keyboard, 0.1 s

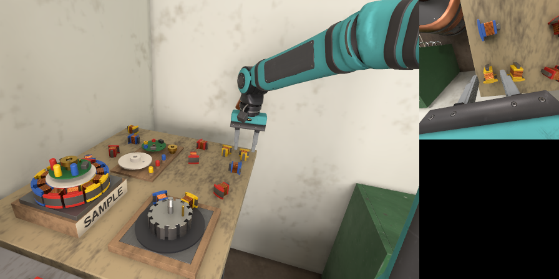R 142 359 741, 0 100 0, -98 0 18, 47. Base. Camera 408, 3 42 91, 100 -6 0

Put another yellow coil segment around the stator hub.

> f4
